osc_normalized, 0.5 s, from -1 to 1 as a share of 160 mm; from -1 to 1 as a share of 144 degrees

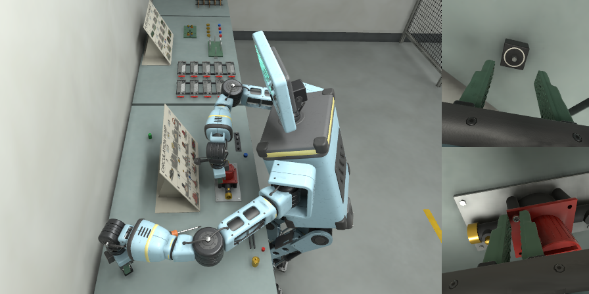R 341 81 70, -7 -16 -99, 44 -89 11, 13. L 551 573 64, -1 0 -100, -82 57 1, 50. Base. Camera 88 1047 1260, 18 -69 -70, -95 -30 4

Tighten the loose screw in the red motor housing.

[0.005, 0.008, 0.001, 0.028, 0.067, 0.410, 0.77, 0.000, 0.000, 0.000, 0.000, 0.000, 0.000, 0.10, 0.000, 0.000, 0.000]
